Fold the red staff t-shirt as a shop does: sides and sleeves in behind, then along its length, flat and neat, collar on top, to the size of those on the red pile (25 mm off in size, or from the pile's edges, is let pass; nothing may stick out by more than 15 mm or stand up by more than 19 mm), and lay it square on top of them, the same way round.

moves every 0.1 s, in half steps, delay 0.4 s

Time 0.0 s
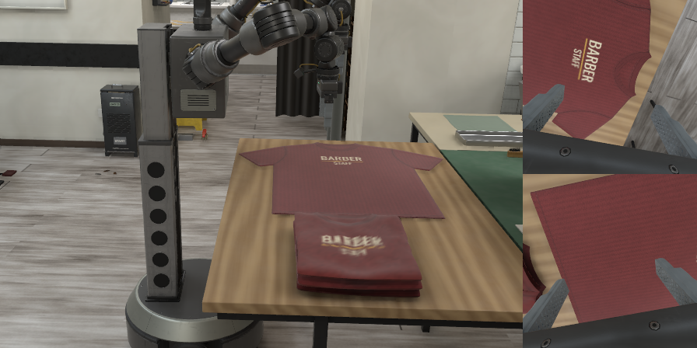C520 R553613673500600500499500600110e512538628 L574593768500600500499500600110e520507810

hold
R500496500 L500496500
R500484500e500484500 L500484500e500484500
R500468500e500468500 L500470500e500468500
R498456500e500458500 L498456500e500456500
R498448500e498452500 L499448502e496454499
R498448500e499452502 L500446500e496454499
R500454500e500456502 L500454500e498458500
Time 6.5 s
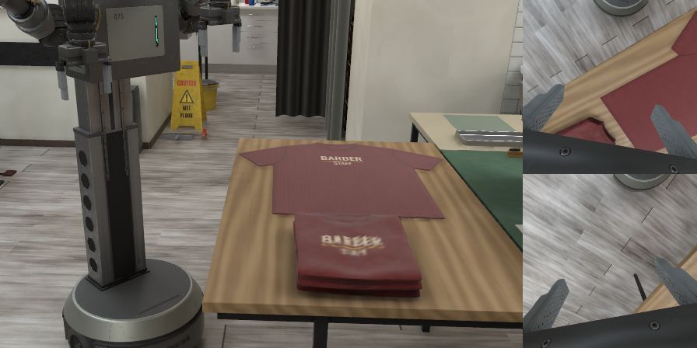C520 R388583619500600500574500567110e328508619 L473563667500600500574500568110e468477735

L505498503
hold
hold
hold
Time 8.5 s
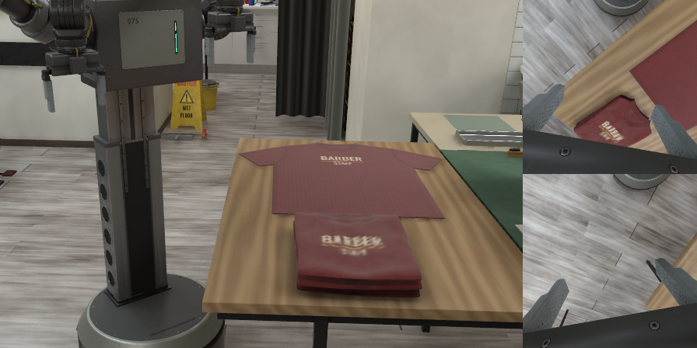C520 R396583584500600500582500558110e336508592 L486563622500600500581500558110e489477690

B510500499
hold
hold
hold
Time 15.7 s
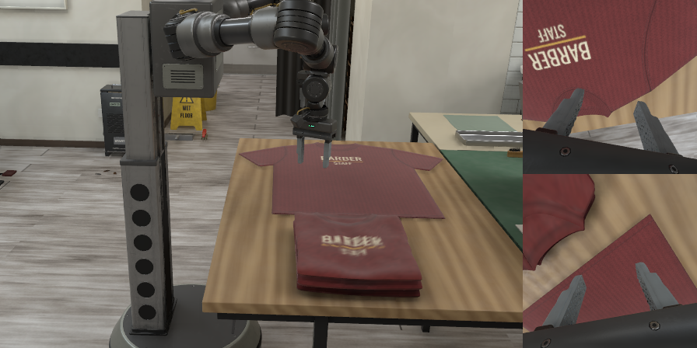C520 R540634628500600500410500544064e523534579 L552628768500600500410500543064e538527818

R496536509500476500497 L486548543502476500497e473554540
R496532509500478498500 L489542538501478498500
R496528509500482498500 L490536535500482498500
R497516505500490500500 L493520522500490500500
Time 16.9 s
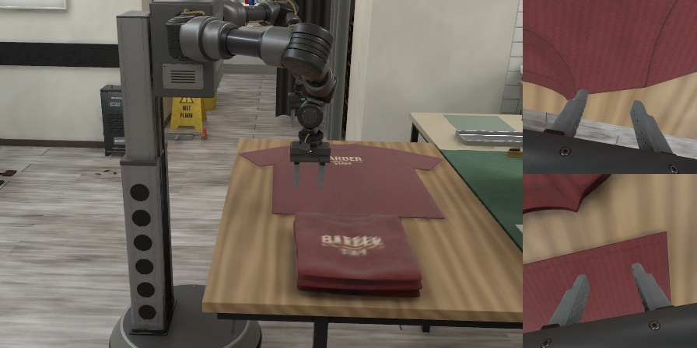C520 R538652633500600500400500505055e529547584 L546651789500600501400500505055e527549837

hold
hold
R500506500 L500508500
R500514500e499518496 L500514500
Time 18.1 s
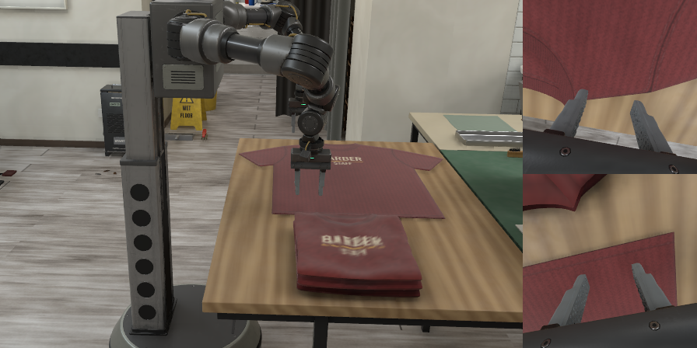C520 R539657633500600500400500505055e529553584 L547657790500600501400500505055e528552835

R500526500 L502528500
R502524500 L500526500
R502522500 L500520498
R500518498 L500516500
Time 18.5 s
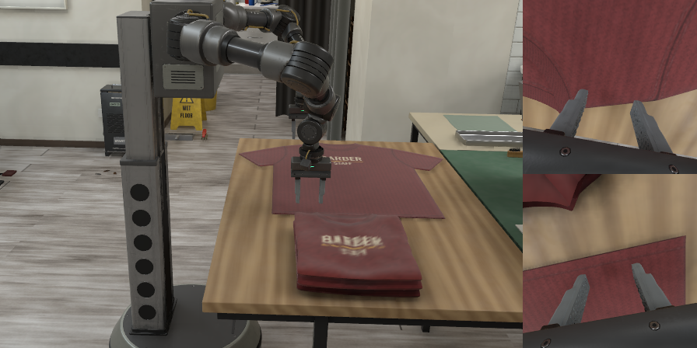C520 R540664633500600500400500504055e529558585 L547664789500600500400500504055e528557835

R500508500 L502510500
R500502500
hold
hold
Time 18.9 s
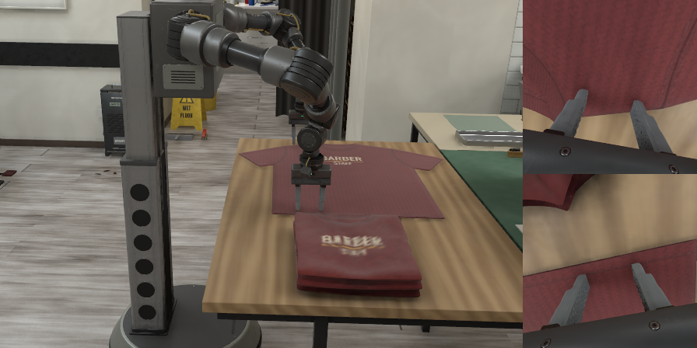C520 R540669633500600500400500504055e529562586 L547669789500600500400500504055e529560834

hold
hold
hold
R500500498
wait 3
R500502500 L500502500
R500506500 L500504498
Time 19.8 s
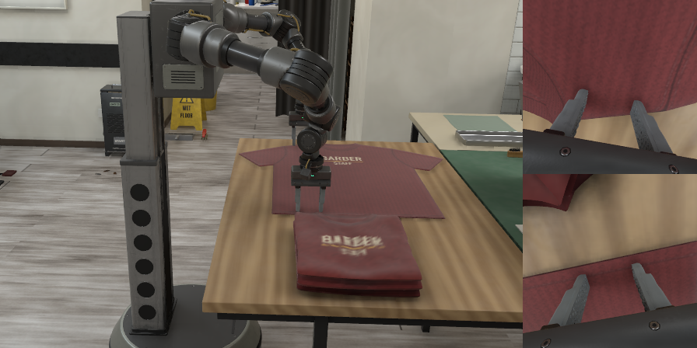C520 R540669633500600500400500504055e529562585 L547670789500600500400500504055e529561833

R500506500 L499506496
R500506500
L500504498
hold
hold
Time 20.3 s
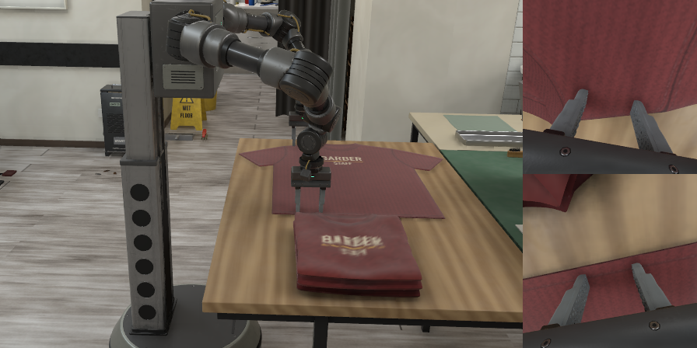C520 R540670633500600500400500504055e529563585 L547670789500600500400500504055e529561833

hold
R500504500500500500494 L500502500500500500494
hold
hold
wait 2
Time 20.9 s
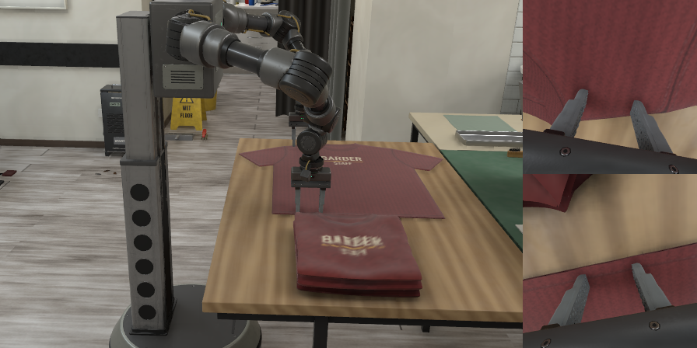C520 R540670633500600500400500504055e529563586 L547670789500600500400500504055e529562833

hold
R500504500500500500495 L500502500500500500495
hold
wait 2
R500504500500500500495 L500504500500500502495
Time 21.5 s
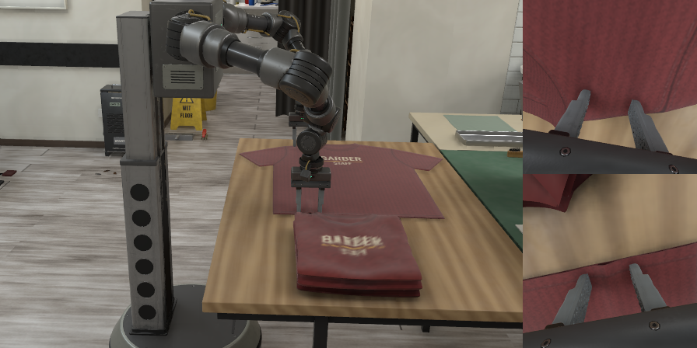C520 R540670633500600500400500504049e529563586 L547670789501600500400501504049e529562833

hold
hold
hold
R500504500500500500494 L500502500500500500495
hold
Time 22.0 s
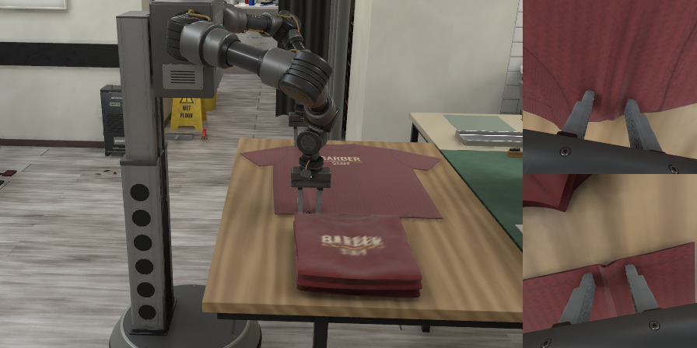C520 R540670633500600500400500505040e529563586 L547670789500600500400500504040e529562833

hold
hold
R500504500500500500496 L498504500500500500495
hold
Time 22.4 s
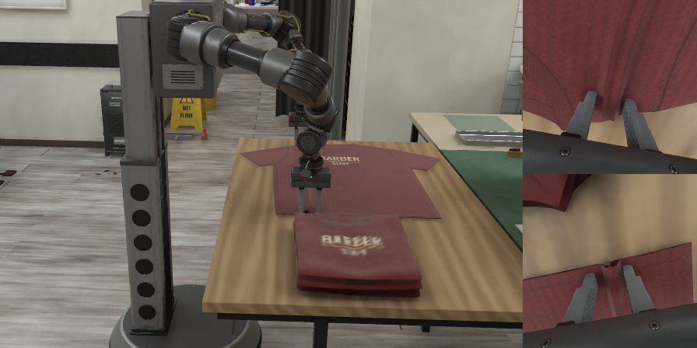C520 R540670633500600500400500505034e529563586 L547670789500600500400500504035e529562833

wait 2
R500504500500500500494 L500502500500500502494
hold
L500504500500500500500
hold
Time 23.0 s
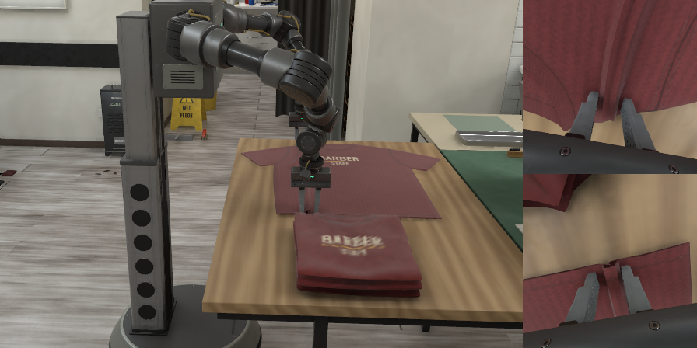C520 R540670633500600500400500505030e529563586 L547670789501600500400501504030e529562833

R500504500500500500495 L500502502500500500495
hold
hold
hold
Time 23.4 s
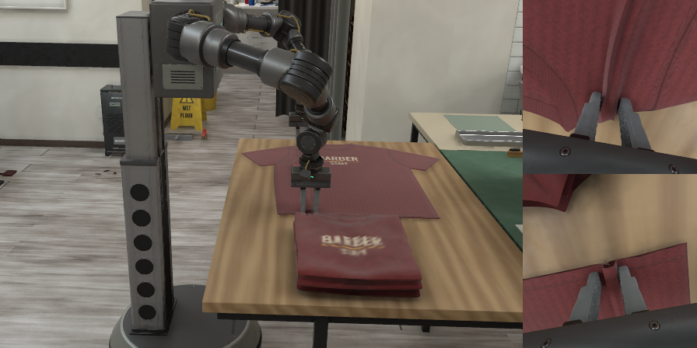C520 R540670633500600500400501505024e529563586 L547670789500600500400500504024e529562833

R500504500500500500494 L500504500500500500495
hold
hold
hold
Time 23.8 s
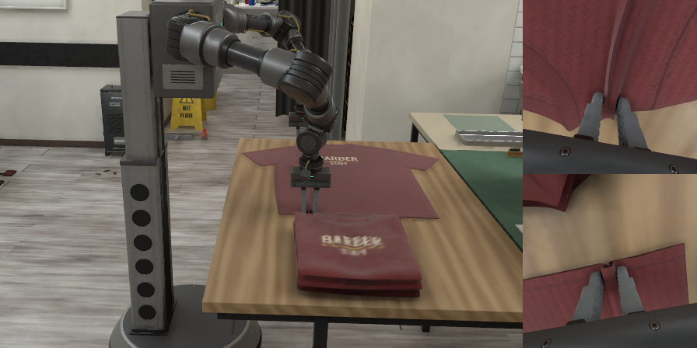C520 R540670633501600500400501505020e529563586 L547670789500600500400500504019e529562833

R500504500500500500496 L498502500500500502495
hold
L500504502500500500500
hold
R500504500500500500496 L500502500500500500497
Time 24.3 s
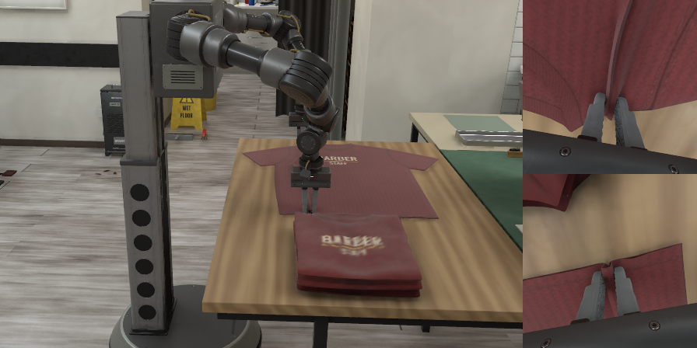C520 R540670633501600500400501505011e529563586 L547670789500600500400501504010e529562833

hold
hold
hold
hold
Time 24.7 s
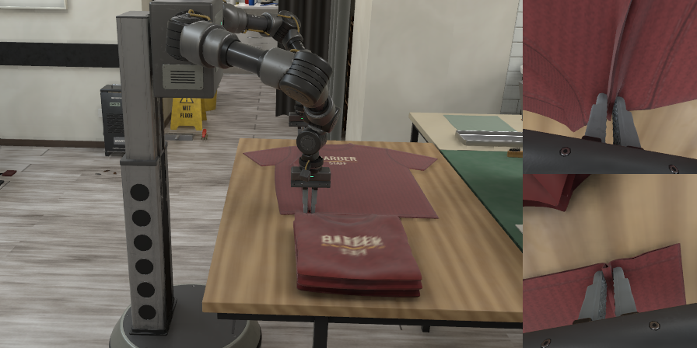C520 R540670633501600500400501505005e529563586 L547670789500600499400500504006e529562833

L500504502500500500490
hold
hold
hold
hold
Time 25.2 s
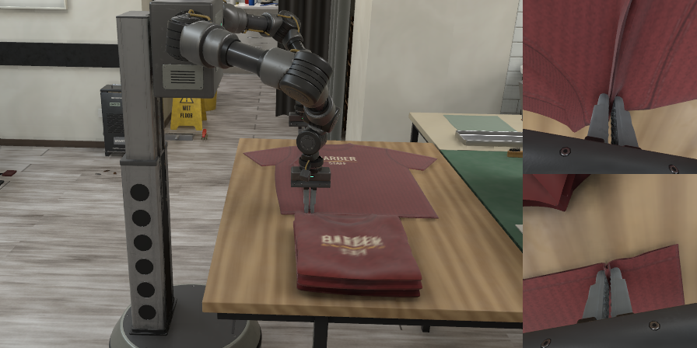C520 R540670633501600500400501505005e529563586 L547670789500600499400500504005e529562833

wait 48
R501492498 L500492502
R503480497 L505480503
R508470498500500500495 L509470502e504474499
R510464498 L509462502
R512458497 L511458501
R512456497 L513454501
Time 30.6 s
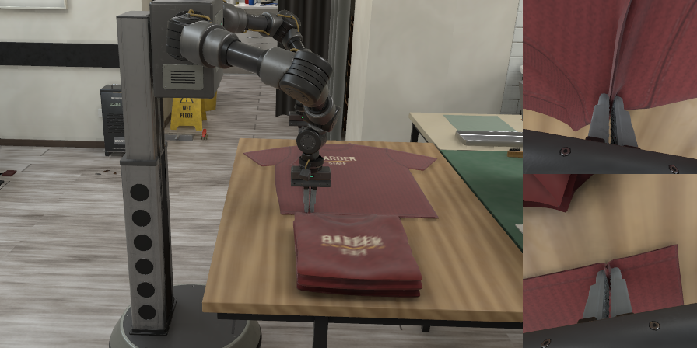C520 R540669633501600500400501505005e529563586 L547669789500600499400500504005e529562833

R516452498e501462496 L516452500
R520448499e501458498 L520450499
R524446498e502458500 L523448500
R527446499 L527444499
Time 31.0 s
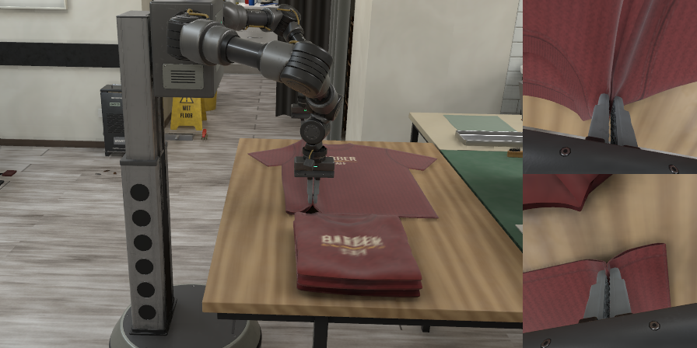C520 R542661632501600500400501504003e529558584 L550661789500600499400500504005e529556834

R531446498 L529444499
R535442499 L534442497
R537442499 L536444497
R536444497e502458510 L539444498
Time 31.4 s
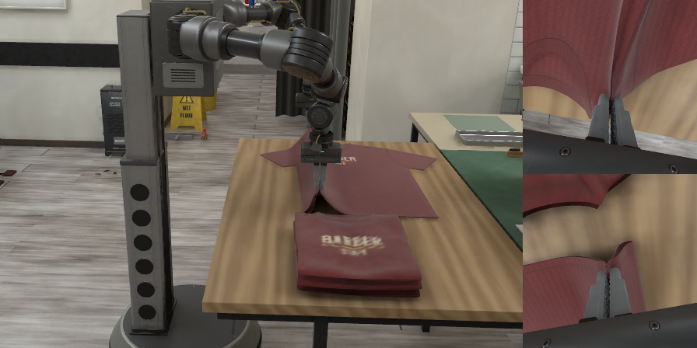C520 R547650632501600500400501505003e529549584 L554650789500600499400500504005e529548834

R538444497e500456508 L539444498
R539446498e500460508 L539446498
R541446498 L539446498
R541448498 L541448498
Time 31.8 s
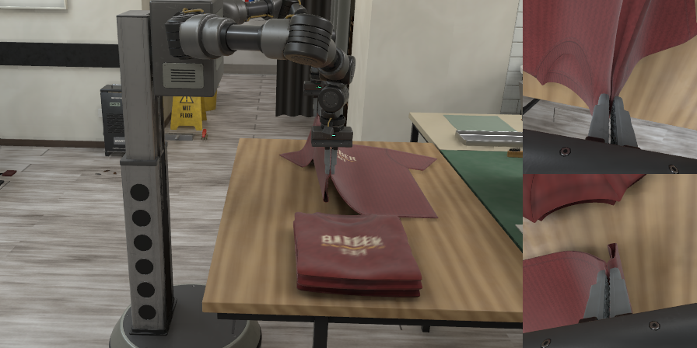C520 R554638632501600500400501504003e529541584 L561638789500600499400500504005e530541833

R541452498 L541452498502500500500
R541454498 L541452498
R540456496 L541456498
R539458498 L539458498
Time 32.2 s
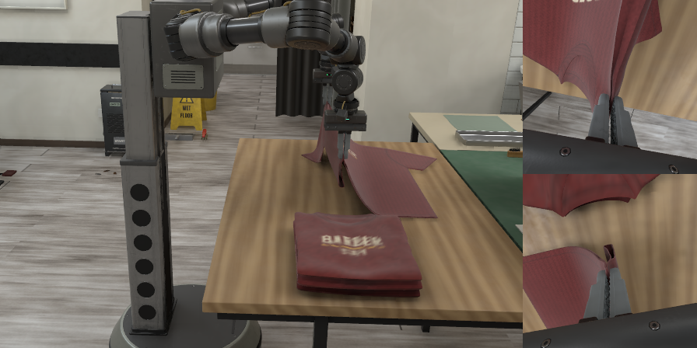C520 R562627631501600500400501505003e529533586 L570627788500600499400500504005e531535830

R537462499 L537462499e512472472
R534466497 L535464499e510470473
R532470498 L532470498e510474473
R528472497 L531472498e509472471
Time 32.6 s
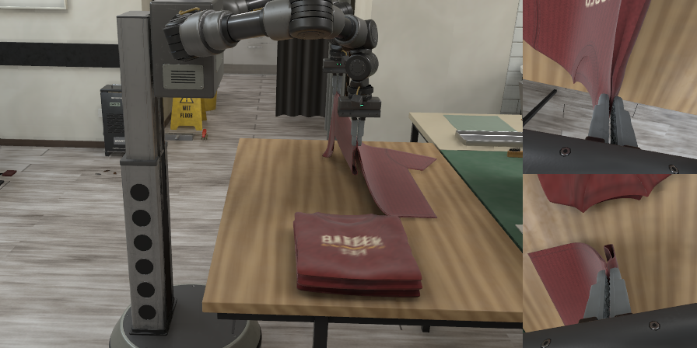C520 R571617631500600500400500504003e530527590 L578617788500600500400500504005e534529825

R524476498e505480519 L527476499e508478473
R520480499e503480520 L520480499e506484482
R512488499e501486512 L510490499
hold
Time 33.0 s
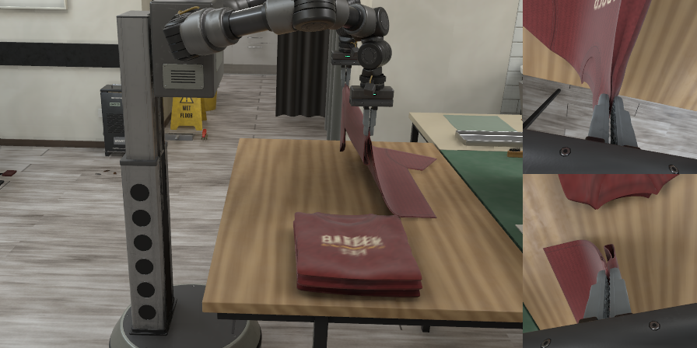C520 R578610631501600500400501504003e532523594 L586610787500600500400500504005e536524820

R500500500
hold
hold
hold
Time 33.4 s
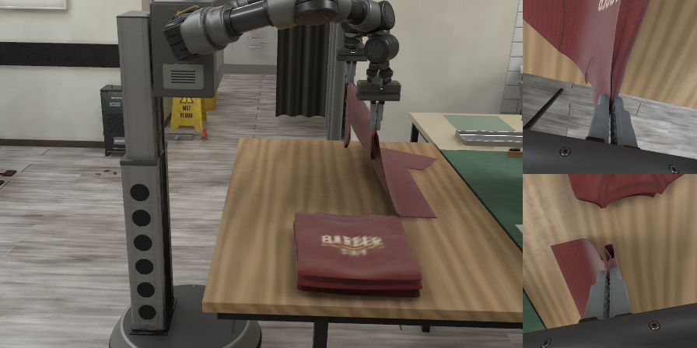C520 R582607630501600500400501504003e533520598 L589607787500600500400500504005e537520815

hold
hold
hold
hold
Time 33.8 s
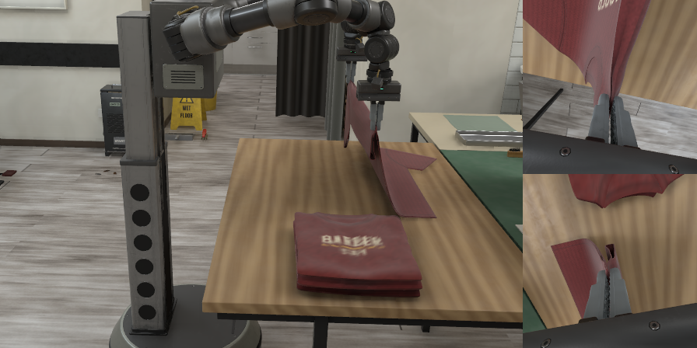C520 R582607631501600500400501504003e533520598 L589607787500600500400500504005e537520815

hold
hold
hold
hold
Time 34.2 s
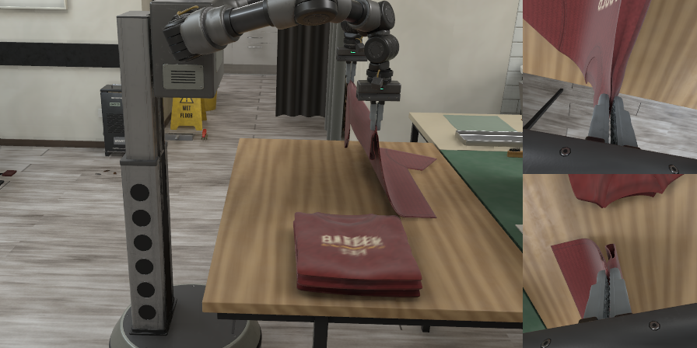C520 R582607631501600500400501504003e533520598 L589607787500600500400500504005e537520815

hold
L500498500
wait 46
R494508500 L494510501
R488520501 L488520501
R484524500 L484524502
R482522501 L482522501
R480520501 L480520501
